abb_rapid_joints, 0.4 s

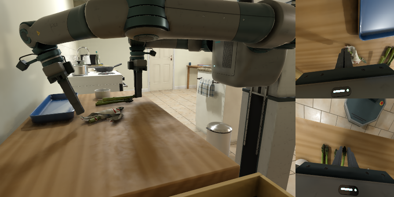R joints 94 31 -94 120 -89 86 -106, 500 -94 48, 1 0 -100, -26 97 0, 19. L joints 93 15 -100 48 112 -100 -136, 712 153 56, -34 -7 -94, 20 -98 0, 2. Torso joints 668. Base. Camera 539 742 235, -10 -96 -24, -99 11 -2
T_ROB_R: MoveAbsJ [94.2,30.6,-94.2,120.2,-88.9,86.3,-105.7], vmax, fine, tool0;
T_ROB_R: g_MoveTo 19.4;
T_ROB_L: MoveAbsJ [93.5,15.2,-99.8,47.6,112.2,-100.3,-135.8], vmax, fine, tool0;
T_ROB_L: g_MoveTo 1.7;
Set_torso [668.1];
Set_base [0.0,0.0,0.0];

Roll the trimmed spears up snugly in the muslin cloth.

T_ROB_R: MoveAbsJ [92.8,29.5,-94.9,116.2,-89.7,86.0,-104.0], vmax, fine, tool0;
T_ROB_R: g_MoveTo 15.8;
T_ROB_L: MoveAbsJ [93.5,15.2,-99.8,47.7,112.2,-100.3,-135.7], vmax, fine, tool0;
T_ROB_L: g_MoveTo 2.0;
Set_base [0.0,0.1,0.0];
